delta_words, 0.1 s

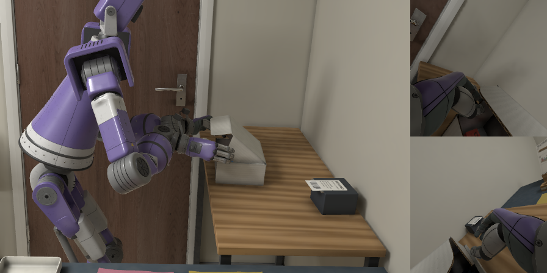R 109 615 1604, 80 35 50, 57 -14 -81, 23, tips 15 28 125, 21 64 125, 4 66 125, -12 66 122. L 115 632 1868, 94 29 -17, -22 15 -97, 0, tips 16 -39 124, 22 -54 126, 4 -52 124, -12 -49 120. Base. Camera 748, 2 33 94, 100 -6 0

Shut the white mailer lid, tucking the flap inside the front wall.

R right 14 up 17 near 5 tipnear 3 ccw 5 tipleft 4 open 1t500500500i500501500m499500500r500500500 L right 1 down 1 tipaway 0t501490497i498509496m500502499r500500500 B500500500
